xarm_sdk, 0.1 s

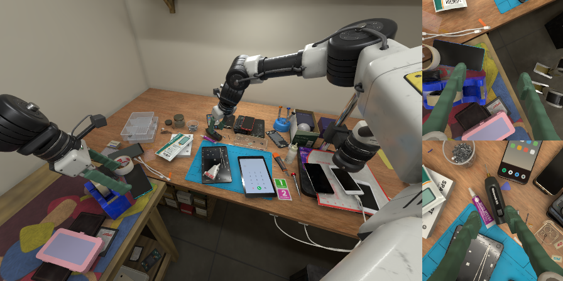R 779 -354 832, 38 5 -92, 13 -99 0, 42. L 601 70 928, 6 -37 -93, -98 -18 0, 89. Camera 226 -39 1323, 66 -34 -67, -46 -89 0
right.set_servo_cartesian([778.9, -353.7, 832.5, 179.9, -22.4, 7.4])
right.set_gripper_position(286)
left.set_servo_cartesian([600.9, 69.8, 928.2, 179.9, -21.9, -79.7])
left.set_gripper_position(613)

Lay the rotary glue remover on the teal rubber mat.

right.set_servo_cartesian([800.1, -360.0, 835.1, 180.0, -26.3, 12.8])
left.set_servo_cartesian([600.8, 69.7, 928.2, 179.9, -21.9, -79.7])
